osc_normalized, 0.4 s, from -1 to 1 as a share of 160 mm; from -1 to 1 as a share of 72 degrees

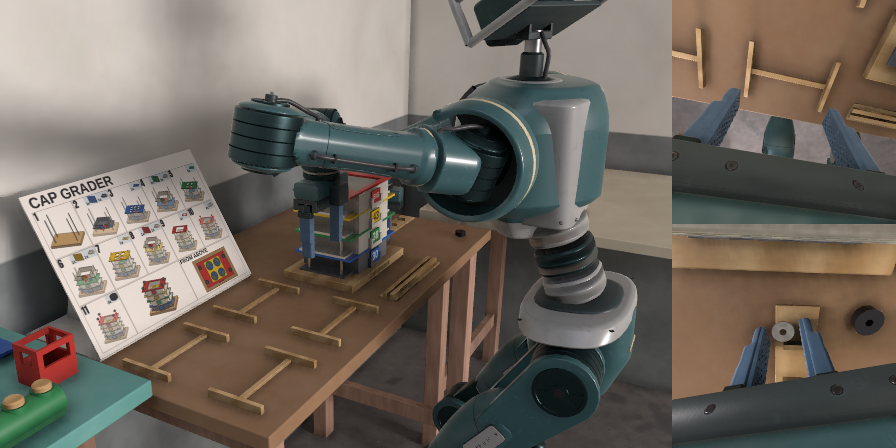R 435 -268 16, 0 0 -100, 97 26 0, 31. L 326 183 162, 0 0 -100, -1 -100 0, 84. Base. Camera -259 1159 584, 47 -82 -32, -87 -49 0

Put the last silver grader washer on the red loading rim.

[0.001, 0.002, -0.005, -0.003, 0.006, 0.000, 0.67, 0.000, 0.000, 0.000, 0.000, 0.000, 0.000, -0.52, 0.000, 0.000, 0.000]
